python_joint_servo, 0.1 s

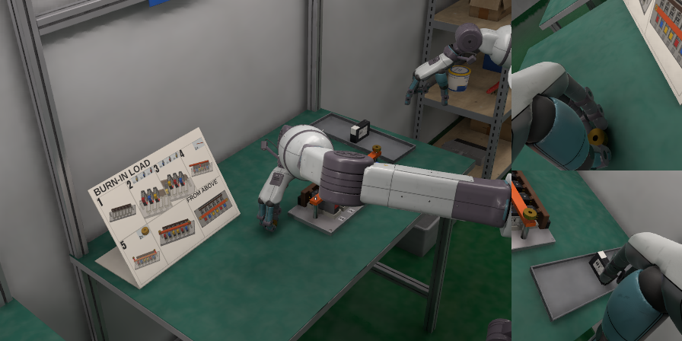R joints 130 112 -89 121 95 -63 -6, 478 -586 184, 0 0 -100, 97 25 0, 72, tips 21 -5 154, 21 120 155, 9 55 92. L joints 125 10 -112 73 80 -102 146, 827 30 21, 0 0 -100, -9 -100 0, 21, tips 22 -37 154, 34 -78 155, 9 -79 155. Torso joints 400. Base. Camera 289 1453 1176, 32 -78 -54, -93 -36 -3
right.servo_j([2.262, 1.950, -1.559, 2.108, 1.665, -1.107, -0.101])
right.gripper.move(0.072)
right.move_thumb(0.021, -0.005, 0.154)
right.move_index(0.021, 0.120, 0.155)
right.move_middle(0.009, 0.055, 0.092)
left.servo_j([2.179, 0.178, -1.955, 1.277, 1.405, -1.784, 2.553])
left.gripper.move(0.021)
left.move_thumb(0.022, -0.037, 0.154)
left.move_index(0.034, -0.078, 0.155)
left.move_middle(0.009, -0.079, 0.155)
torso.move(0.400)
base.move(0.000, 0.000, 0.000)

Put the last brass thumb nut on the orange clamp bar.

right.gripper.move(0.071)
right.move_middle(0.009, 0.054, 0.092)
left.gripper.move(0.007)
left.move_thumb(0.022, -0.041, 0.152)
left.move_index(0.033, -0.075, 0.154)
left.move_middle(0.009, -0.077, 0.153)
